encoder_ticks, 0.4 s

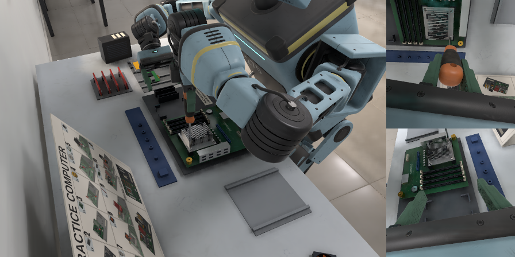R joints 79 65 -51 129 -69 56 -42, 397 -137 130, 0 82 -57, 100 1 0, 90. L joints 132 31 -78 116 107 -101 -103, 406 101 216, 0 0 -100, 19 98 0, 31. Torso joints 360. Base. Camera 659 735 732, -29 -69 -66, -92 40 -2
2948,2789,1473,3511,1266,2681,1575,90,3546,2403,1161,3373,3261,895,876,31,360,0,0,2048

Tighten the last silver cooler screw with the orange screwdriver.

2954,2790,1477,3514,1268,2684,1581,90,3602,2408,1109,3373,3289,933,1322,0,356,0,0,2048
